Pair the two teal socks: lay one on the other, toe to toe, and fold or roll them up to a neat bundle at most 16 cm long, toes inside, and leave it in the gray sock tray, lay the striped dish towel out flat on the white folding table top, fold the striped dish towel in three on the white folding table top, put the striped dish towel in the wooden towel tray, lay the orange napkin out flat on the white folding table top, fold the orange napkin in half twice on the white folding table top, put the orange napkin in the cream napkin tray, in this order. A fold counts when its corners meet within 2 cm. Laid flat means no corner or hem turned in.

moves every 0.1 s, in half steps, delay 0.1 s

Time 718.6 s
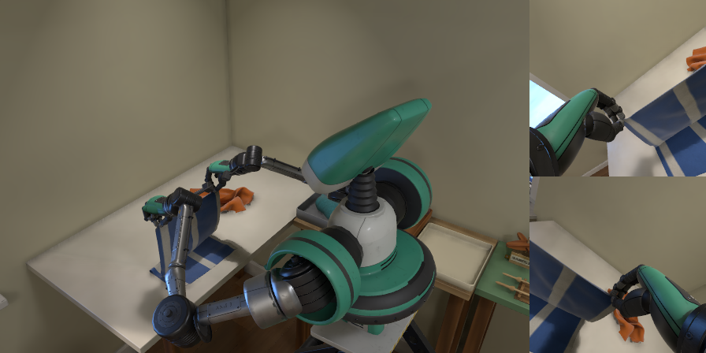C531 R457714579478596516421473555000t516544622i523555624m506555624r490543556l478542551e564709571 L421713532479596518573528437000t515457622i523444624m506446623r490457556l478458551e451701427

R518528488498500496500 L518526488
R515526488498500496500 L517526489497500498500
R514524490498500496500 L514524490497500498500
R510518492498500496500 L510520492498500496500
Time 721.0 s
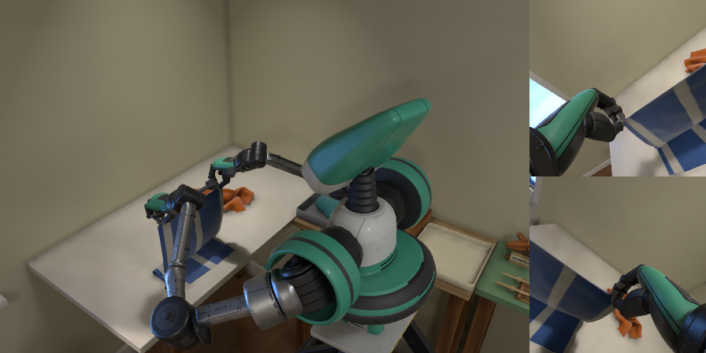C531 R460707577477596516421472555000t516544622i523555624m506555624r490543556l478542551e565707572 L423707529478596520572529437000t515457622i523444624m506446623r490457556l478458551e451699424

R497472505502500504500 L495470504502500504500
R497476505501500503500 L496476502
R496484502501500503500 L499484502502500501500
R499492502 L499492502502500501500
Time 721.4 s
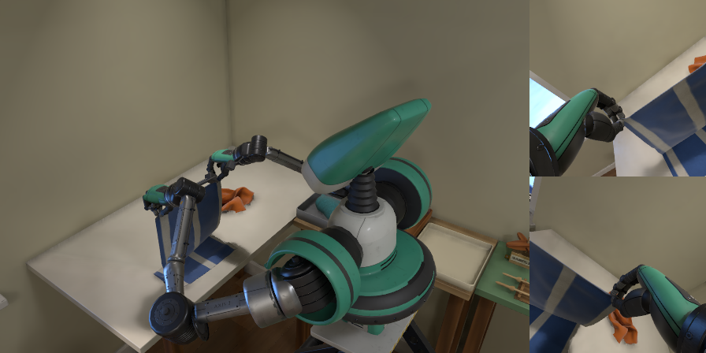C531 R459701578474595518422468554000t516544622i523555624m506555624r490543556l478542551e563705573 L422701530476595521571532438000t515457622i523444624m506446623r490457556l478458551e450697426

R500496500
hold
hold
hold
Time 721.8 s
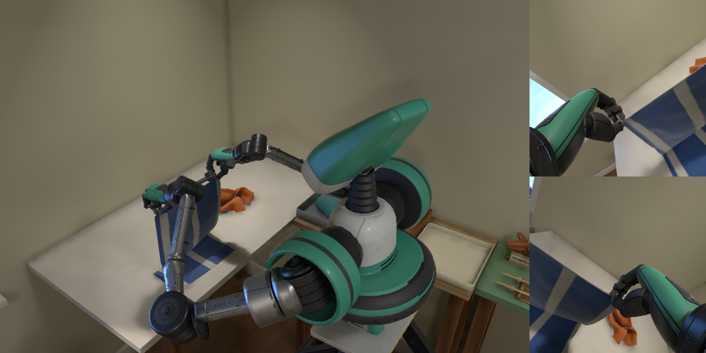C531 R458700578473595518423468554000t516544622i523555624m506555624r490543556l478542551e563705573 L422700530475594522571533438000t515457622i523444624m506446623r490457556l478458551e450697426

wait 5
R500498500 L500498500
R495494504 L495492504
R489486510 L490486508
R484480514502500501500 L482480512502500501500
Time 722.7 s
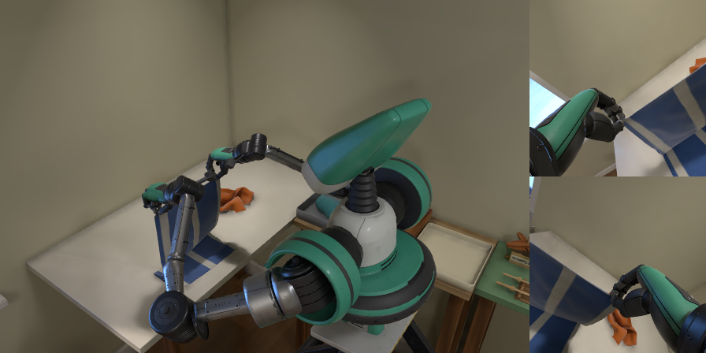C531 R458699578473595518423468554000t516544622i523555624m506555624r490543556l478542551e562705573 L421699530475594522571533438000t515457622i523444624m506446623r490457556l478458551e450697427

R479476517 L479478515
R476476518502500501500 L477478516502500501500
R476476518503500502500 L476476518
R476476518 L475478520502500501500
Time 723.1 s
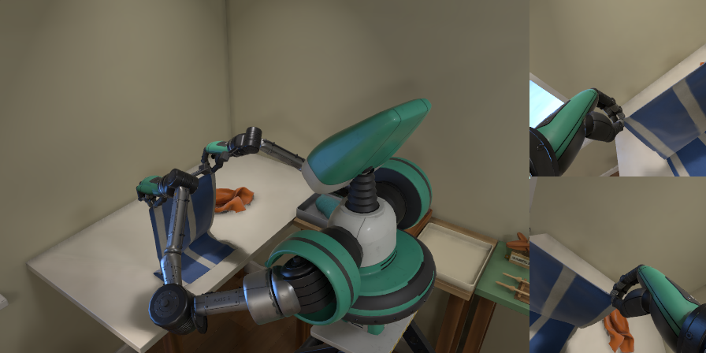C531 R454695582473594519423467554000t516544622i523555624m506555624r490543556l478542551e558702573 L417695534475594522571534438000t515457622i523444624m506446623r490457556l478458551e449695431

R476478518501500503500 L475478520
R475478520 L476480518502500504500
R474480521503500502500 L475480520
R473482520503500502500 L474484521
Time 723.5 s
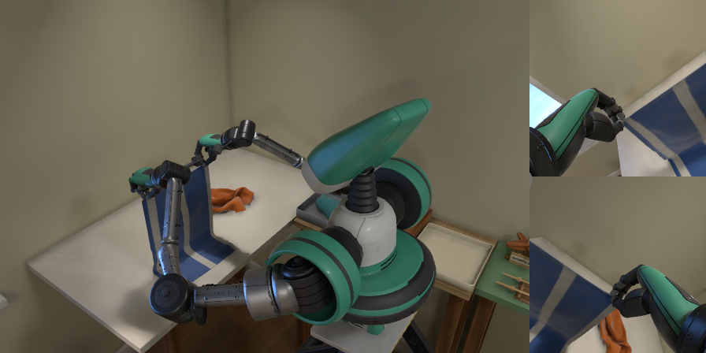C531 R447690587472594520423465554000t516544622i523555624m506555624r490543556l478542551e552697572 L411690538473594523570535438000t515457622i523444624m506446623r490457556l478458551e449691437

R471484522 L471484522502500501500e499480521
R470484524501500503500 L470484524503500502500
R469482525502500504500 L468482524
R469484525 L468484524
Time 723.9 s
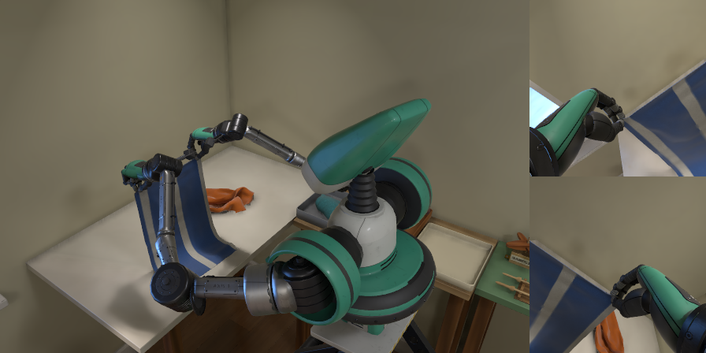C531 R441686592471593521423464553000t516544622i523555624m506555624r490543556l478542551e547693570 L404687544473593524570536439000t515457622i523444624m506446623r490457556l478458551e449687442

R470486524502500504500 L469484523502500504500
R473488520 L474488521
R479492517 L478494519
R484504514 L482504512
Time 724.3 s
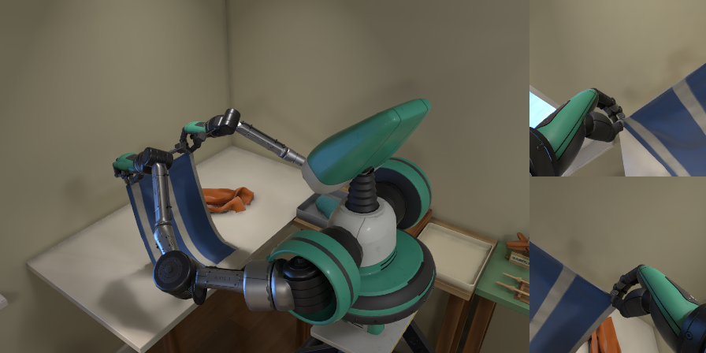C531 R435684596469593522424462553000t516544622i523555624m506555624r490543556l478542551e543689568 L398684548472593525570538439000t515457622i523444624m506446623r490457556l478458551e450685447

R489518510 L488516507
R495528504500500500500 L496528502500500500500
R503532499499500497500e509510504 L504532498499498497500
R514530490 L515530488
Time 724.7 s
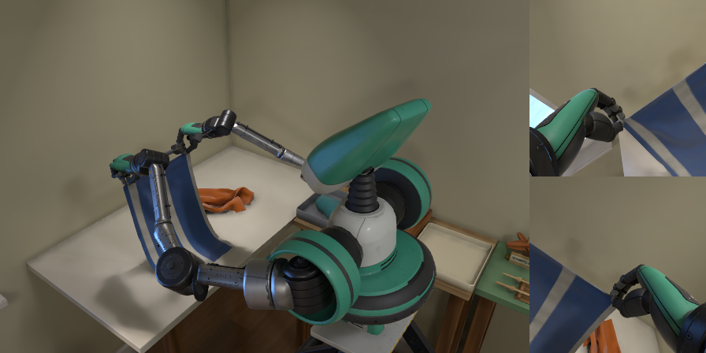C531 R432687598469593521424462553000t516544622i523555624m506555624r490543556l478542551e542689567 L396687550472593525570538439000t515457622i523444624m506446623r490457556l478458551e451685449

R525524480498500499500 L524524482498500499500
R530516476497500498500 L529514478497502498500
R529506478 L527506477
R516502486499500497500 L519502486
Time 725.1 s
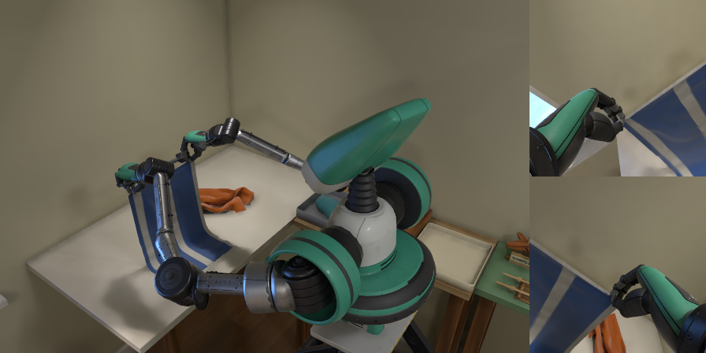C531 R437693594471593520423464553000t516544622i523555624m506555624r490543556l478542551e547695570 L401693546473593524570536438000t515457622i523444624m506446623r490457556l478458551e450690443

hold
R500500500
hold
hold
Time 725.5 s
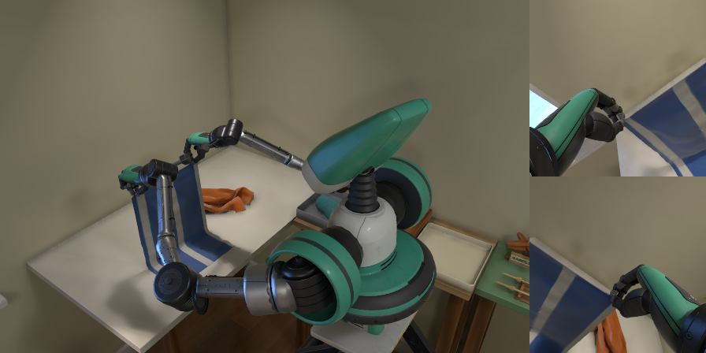C531 R439693593472594520423465553000t516544622i523555624m506555624r490543556l478542551e548695570 L402693545474594523570535438000t515457622i523444624m506446623r490457556l478458551e450691443

L501498498
hold
L501498498
hold
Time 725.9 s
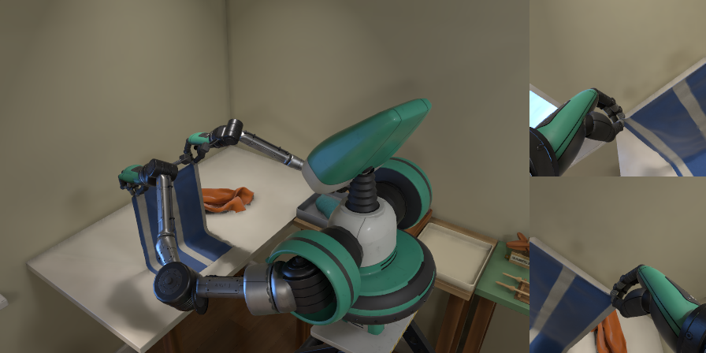C531 R439693593472594520423465554000t516544622i523555624m506555624r490543556l478542551e548695570 L402693545474594523570535438000t515457622i523444624m506446623r490457556l478458551e450691442

hold
hold
hold
hold
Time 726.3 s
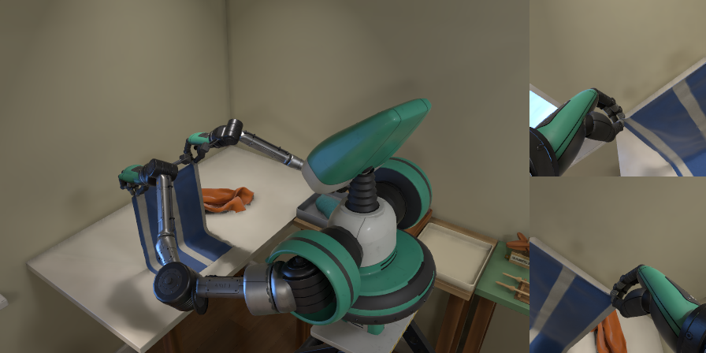C531 R439693593472594520423465554000t516544622i523555624m506555624r490543556l478542551e548695570 L402693545474594523570535438000t515457622i523444624m506446623r490457556l478458551e450690442

hold
R514500490 L514500490498500499500
R527502480498500499500 L526504479
R532506476 L531506475499500497500
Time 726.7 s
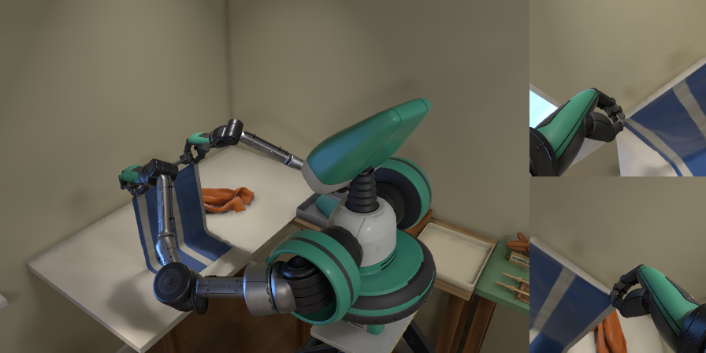C531 R440693592472594520423465553000t516544622i523555624m506555624r490543556l478542551e548695570 L403693544474594523570535438000t515457622i523444624m506446623r490457556l478458551e450691442

R530510476 L530510476e496506473
R529512478499500497500 L529514478
R527516477 L529518478498500499500
R526518479 L526518479497500498500
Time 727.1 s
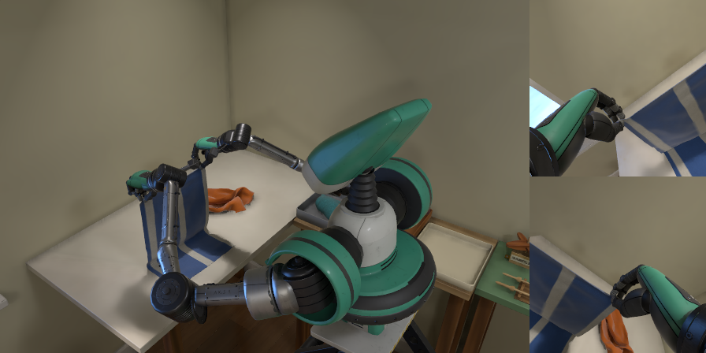C531 R446695587472594520423466554000t516544622i523555624m506555624r490543556l478542551e553699571 L410695539475594523571534438000t515457622i523444624m506446623r490457556l478458551e449693436

R526520481497500498500 L525516480
R525520483498500496500 L524520482498500496500
R523522484498500496500 L521522483
R520526484498500496500 L520526484498500496500
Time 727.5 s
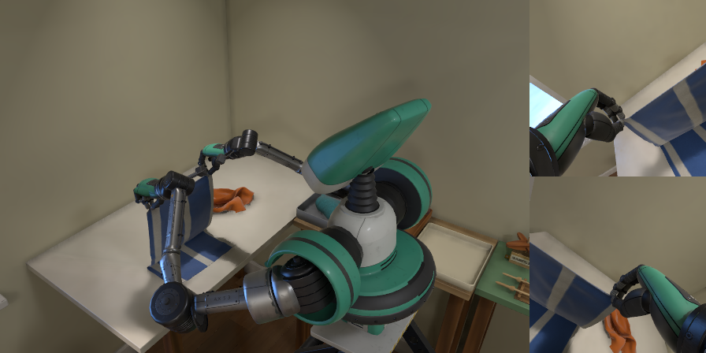C531 R452699583474595519422468554000t516544622i523555624m506555624r490543556l478542551e558703572 L415700535476595521571532438000t515457622i523444624m506446623r490457556l478458551e450696431

R520528484498500496500e519508503 L520528484497500498500
R520530484498500496500 L520530484497500498500
R519530486498500496500 L519530486498500496500
R518530488498500496500 L519530486496500495500
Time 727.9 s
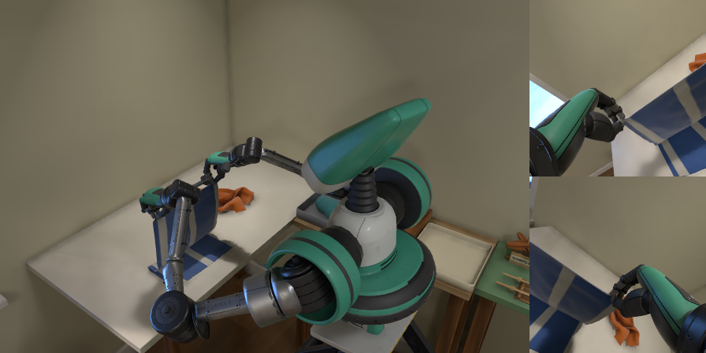C531 R456706580476596517422470555000t516544622i523555624m506555624r490543556l478542551e562706572 L420706531478595520572530437000t515457622i523444624m506446623r490457556l478458551e451699427

R517528485496500495500 L517530485
R517530485496500495500 L519530486498500496500
R518530488498500496500 L518528488496500495500
R517528489498500496500 L517528489495500497500
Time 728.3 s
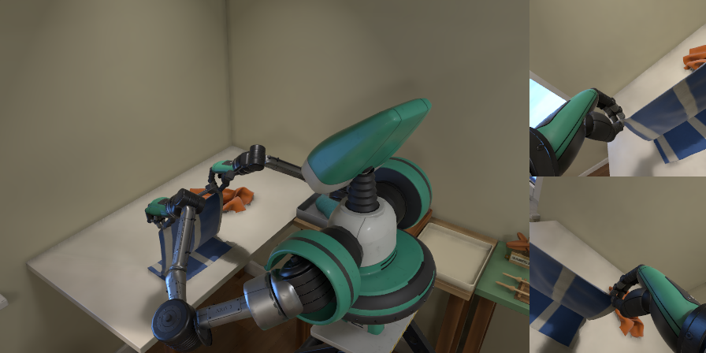C531 R461713576479597515421474555000t516544622i523555624m506555624r490543556l478542551e567710572 L424713528481597518573526437000t515457622i523444624m506446623r490457556l478458551e452702423

R514524490498500496500 L514526490495500497500
R510520492498500496500 L511520490
R506514494 L507512493499500497500
R502506497498500499500 L502506497
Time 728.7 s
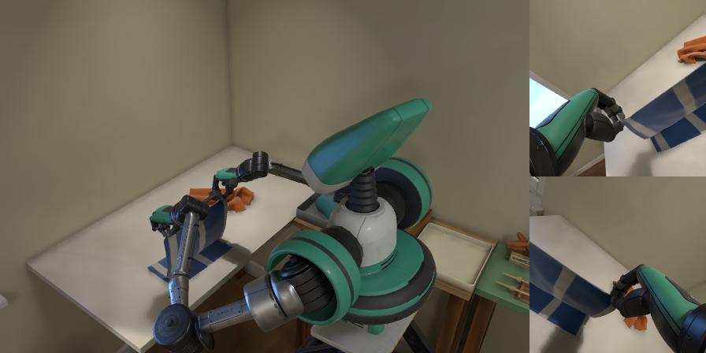C531 R463718574482597514420477556000t516544622i523555624m506555624r490543556l478542551e569711571 L427718526483597515573523436000t515457622i523444624m506446623r490457556l478458551e453703421

hold
hold
hold
hold
